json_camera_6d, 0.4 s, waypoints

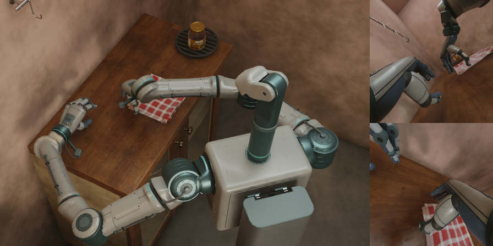R -198 -74 1861, -5 56 83, -49 -74 47, 72, tips 15 4 122, 21 92 122, 4 89 124, -13 89 120, -28 89 104. L -327 -36 1796, 34 -14 93, -31 92 25, 41, tips 15 -16 122, 21 -73 123, 4 -72 123, -13 -73 120, -28 -79 107. Camera 2358, 1 -61 -79
{"right": {"position": [-0.198, -0.074, 1.861], "rotation": [-0.872, 0.381, -0.307, -0.486, -0.740, 0.466], "gripper": 0.072, "thumb": [0.015, 0.004, 0.122], "index": [0.021, 0.092, 0.122], "middle": [0.004, 0.089, 0.124], "ring": [-0.013, 0.089, 0.120], "little": [-0.028, 0.089, 0.104]}, "left": {"position": [-0.327, -0.036, 1.796], "rotation": [0.888, 0.371, -0.270, -0.308, 0.918, 0.249], "gripper": 0.041, "thumb": [0.015, -0.016, 0.122], "index": [0.021, -0.073, 0.123], "middle": [0.004, -0.072, 0.123], "ring": [-0.013, -0.073, 0.120], "little": [-0.028, -0.079, 0.107]}}

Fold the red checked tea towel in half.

{"right": {"position": [-0.186, -0.073, 1.849], "rotation": [-0.750, 0.515, -0.415, -0.658, -0.646, 0.387], "gripper": 0.080, "thumb": [0.015, 0.001, 0.122], "index": [0.021, 0.095, 0.121], "middle": [0.004, 0.095, 0.123], "ring": [-0.013, 0.096, 0.119], "little": [-0.028, 0.095, 0.102]}, "left": {"position": [-0.328, -0.035, 1.796], "rotation": [0.888, 0.371, -0.270, -0.308, 0.918, 0.249], "gripper": 0.041, "thumb": [0.015, -0.017, 0.122], "index": [0.021, -0.073, 0.123], "middle": [0.004, -0.072, 0.123], "ring": [-0.013, -0.073, 0.120], "little": [-0.028, -0.080, 0.107]}}
